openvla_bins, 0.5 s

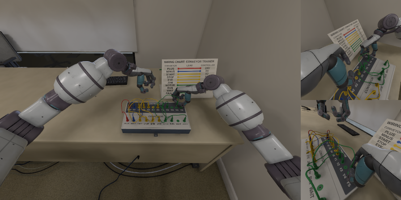R 179 25 740, -28 80 53, -65 -57 51, 0, tips 25 44 133, 27 68 135, 9 56 78. L -5 -60 651, 30 81 50, -58 57 -58, 13, tips 24 -35 133, 26 -81 135, 9 -54 93. Base. Head 0 45. Camera 630, 0 -71 -71

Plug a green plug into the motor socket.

129 134 133 126 128 127 1 128 128 128 128 128 128 128 128 128 128 128 128 128 128 128 27 128 128 128 128 128 128 128 128 128 128 128 128 128 128
